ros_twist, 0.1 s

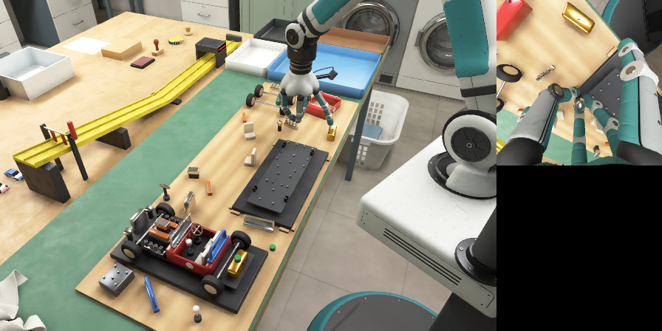R 536 -21 108, -2 -3 -100, -18 98 -3, 6, tips 0 -12 146, 91 -30 145, 6 9 146, -6 9 146, -91 -30 145. Base. Camera -86 715 730, 57 -50 -65, -66 -75 0

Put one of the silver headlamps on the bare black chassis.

twist: {linear: {x: -0.013, y: 0.042, z: -0.007}, angular: {x: 0.08, y: -0.08, z: -1.67}}
gripper: {position: 0.000}
thumb: {thumb_x: 0.000, thumb_y: 0.000, thumb_z: 0.000}
index: {index_x: 0.000, index_y: 0.000, index_z: 0.000}
middle: {middle_x: 0.000, middle_y: 0.000, middle_z: 0.000}
ring: {ring_x: 0.000, ring_y: 0.000, ring_z: 0.000}
little: {little_x: 0.000, little_y: 0.000, little_z: 0.000}
cmd_vel: {linear: {x: 0.000, y: 0.000}, angular: {z: 0.00}}
